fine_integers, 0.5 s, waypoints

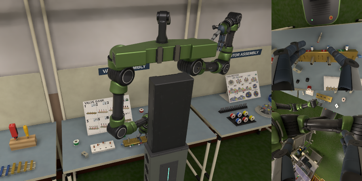R 164 -449 1665, -18 50 -85, 36 -77 -53, 126, tips 0 -75 146, 12 74 147, -12 74 147. L 230 5 913, 5 -12 -99, 19 97 -11, 59, tips 0 39 145, 12 -37 147, -12 -38 146. Base. Camera -1059 483 2111, 84 -26 -48, -30 -95 0
16356,-44867,166516,-25293,-5490,1052,12610,0,-7484,14559,1152,7363,14674,-1151,7362,14674,23022,451,91297,2971,30649,-1808,5927,0,3879,14548,1152,-3747,14666,-1151,-3769,14648,0,0,0

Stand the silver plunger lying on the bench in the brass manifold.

16354,-44879,166516,-25286,-5490,1048,12610,0,-7483,14560,1151,7360,14675,-1151,7360,14675,22978,556,87377,6697,30744,-45,5994,0,3964,14535,1152,-3778,14669,-1151,-3801,14651,-17,-3,-4
